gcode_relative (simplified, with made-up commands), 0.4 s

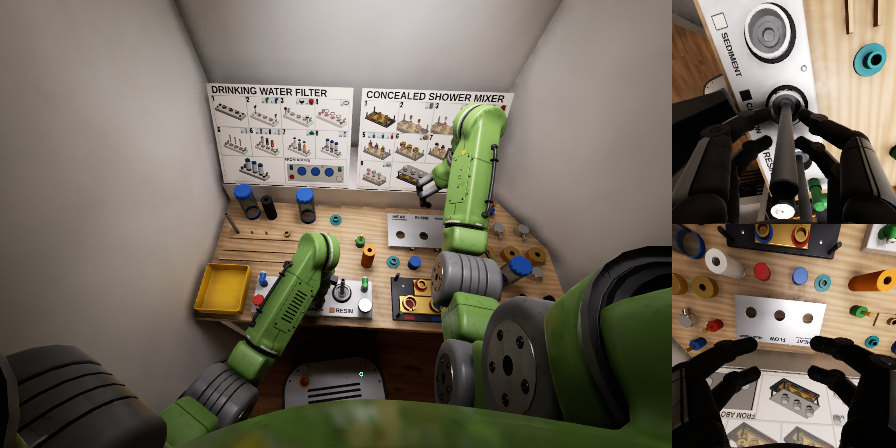R 510 -341 216, 0 0 -100, 4 100 0, 53, tips 19 -34 134, 18 34 133, -18 34 133, -18 -35 134. L 344 11 66, -1 5 -100, 91 -42 -3, 29, tips 18 23 147, 18 -22 147, -18 -21 147, -18 22 147. Base. Camera 100 -9 842, 51 -6 -86, -12 -99 0

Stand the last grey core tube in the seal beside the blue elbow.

T1 G91 G1 X0.0 Y0.0 Z0.0 A0.0 B0.0 C0.0 S52.5
T2 G91 G1 X0.2 Y0.7 Z16.4 A0.0 B0.0 C0.0 S29.1
